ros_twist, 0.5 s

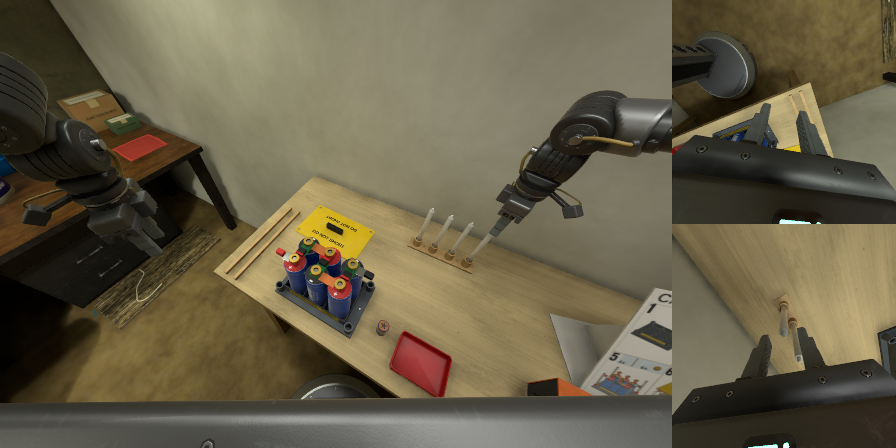R 508 -442 211, 0 0 -100, -69 72 0, 37. L 404 370 298, 0 0 -100, 92 38 0, 37. Base. Camera 128 -1 674, 65 -1 -76, -1 -100 0

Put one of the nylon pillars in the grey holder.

right_twist: {linear: {x: 0.004, y: -0.001, z: -0.061}, angular: {x: 0.00, y: 0.00, z: 0.00}}
right_gripper: {position: 0.027}
left_twist: {linear: {x: 0.000, y: 0.000, z: 0.000}, angular: {x: 0.00, y: 0.00, z: 0.00}}
left_gripper: {position: 0.037}
cmd_vel: {linear: {x: 0.000, y: 0.000}, angular: {z: 0.000}}
